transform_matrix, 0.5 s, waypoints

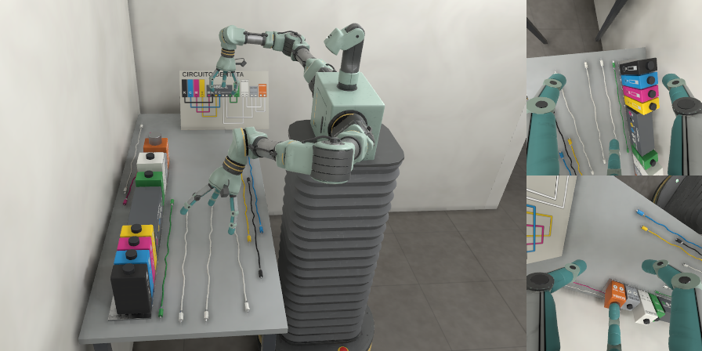R 421 -565 313, 13 8 -99, 6 99 9, 89, tips 0 -53 146, 46 26 147, -46 26 146. L 484 366 337, 42 18 -89, 82 34 46, 142, tips 0 82 147, 71 -41 147, -71 -41 147. Base. Camera 468 1413 1181, -10 -82 -56, -99 10 4
right matrix: -0.990 0.059 0.128 0.421 0.071 0.994 0.085 -0.565 -0.122 0.093 -0.988 0.313; gripper: 0.089; thumb: 0.000 -0.053 0.146; index: 0.046 0.026 0.147; middle: -0.046 0.026 0.146
left matrix: -0.387 0.819 0.424 0.484 0.922 0.344 0.178 0.366 0.000 0.460 -0.888 0.337; gripper: 0.142; thumb: 0.000 0.082 0.147; index: 0.071 -0.041 0.147; middle: -0.071 -0.041 0.147
base: 0.000 0.000 0.000

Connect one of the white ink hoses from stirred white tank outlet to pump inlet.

right matrix: -0.990 0.059 0.127 0.421 0.070 0.994 0.084 -0.564 -0.122 0.092 -0.988 0.256; index: 0.045 0.026 0.147; middle: -0.046 0.026 0.147
left matrix: -0.387 0.819 0.424 0.484 0.922 0.343 0.179 0.367 0.001 0.460 -0.888 0.281
